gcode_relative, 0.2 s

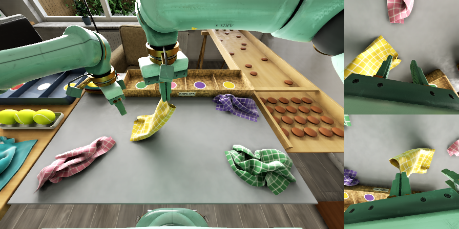R 485 20 958, 1 0 -100, -35 94 0, 2. L 508 197 881, 0 0 -100, 78 62 0, 46. Base. Head 0 52. Camera 216 0 1206, 62 0 -78, 0 -100 0

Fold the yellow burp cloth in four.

T1 G91 G1 X4.2 Y-1.8 Z23.0 A-0.5 B-1.0 C6.0 S0.0
